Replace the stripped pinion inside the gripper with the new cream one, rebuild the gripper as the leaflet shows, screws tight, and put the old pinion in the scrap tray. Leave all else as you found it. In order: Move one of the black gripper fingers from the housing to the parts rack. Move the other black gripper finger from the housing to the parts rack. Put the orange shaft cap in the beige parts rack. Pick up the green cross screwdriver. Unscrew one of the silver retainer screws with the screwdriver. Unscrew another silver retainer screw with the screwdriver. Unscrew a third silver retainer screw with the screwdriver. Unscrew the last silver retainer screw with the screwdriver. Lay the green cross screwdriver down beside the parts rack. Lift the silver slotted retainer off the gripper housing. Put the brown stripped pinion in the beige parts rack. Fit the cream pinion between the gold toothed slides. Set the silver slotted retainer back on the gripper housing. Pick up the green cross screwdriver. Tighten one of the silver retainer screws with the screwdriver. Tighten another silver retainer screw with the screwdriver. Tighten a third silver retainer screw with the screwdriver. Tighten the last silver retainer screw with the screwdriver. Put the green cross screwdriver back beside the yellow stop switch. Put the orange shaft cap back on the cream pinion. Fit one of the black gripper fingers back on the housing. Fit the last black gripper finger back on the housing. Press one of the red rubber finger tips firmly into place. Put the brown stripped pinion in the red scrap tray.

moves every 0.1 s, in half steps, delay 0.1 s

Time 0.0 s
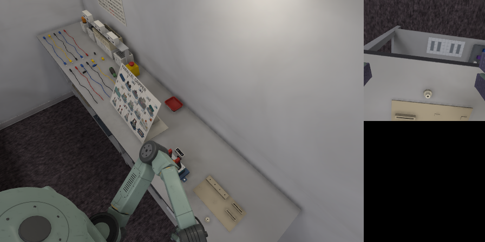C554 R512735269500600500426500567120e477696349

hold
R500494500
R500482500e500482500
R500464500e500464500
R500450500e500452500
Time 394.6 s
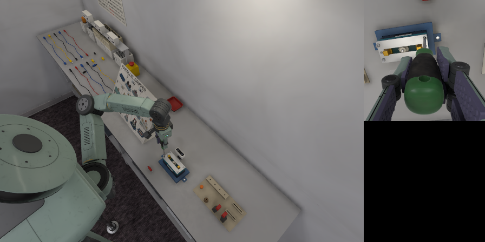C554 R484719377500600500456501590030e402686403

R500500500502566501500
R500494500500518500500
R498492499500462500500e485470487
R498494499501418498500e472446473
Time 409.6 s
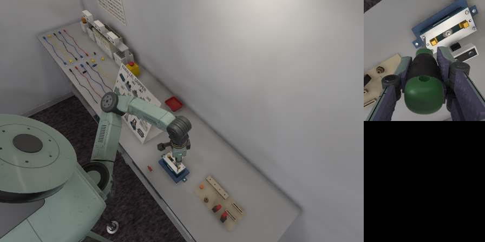C554 R502717356500600501474499597030e430681403

R500500500498390499500e484474488
R500498500500388500500e495490497
R500500500500392500500e500498500
R500500500500392500500e498498499
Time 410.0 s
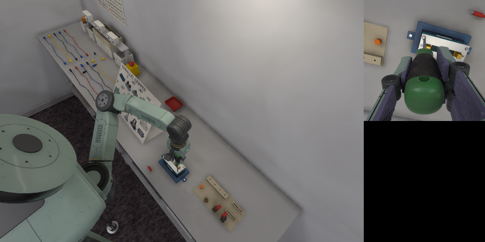C554 R502717356500600500413500549030e427676401

R500500500500392500500e502504501
R500498500500392500500e503506502
R500500500500390500500e502502501
R500500500500390500500e498498499
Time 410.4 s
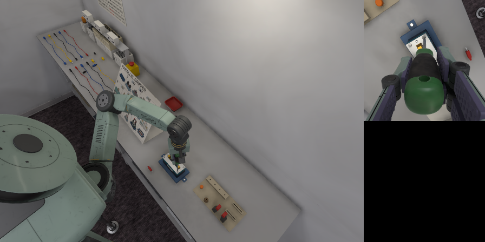C554 R502717356500600500404500473030e427676401

R500500500500390500500e502502501
R500500500501388498500e497494498
R500500500501388498500e495492497
R498500499500388500500e498498499
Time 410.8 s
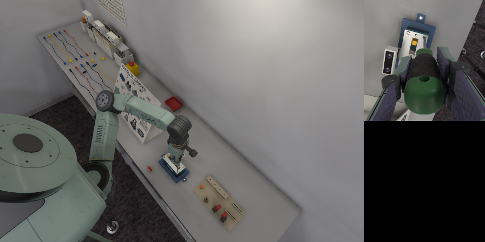C554 R502717356500600500452500412030e426676401

R500498500500390500500e503504502
R500498500500390500500e501500498
R500500500500392500500e498498499
R500500500500392500500e502504501
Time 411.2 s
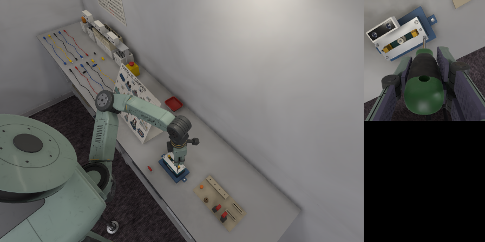C554 R502717356500600500528500404030e426676401

R500500500500388500500e503504502
R500500500500390500500e500500500
R500500500500398500500e502500501
R500506500500434500500
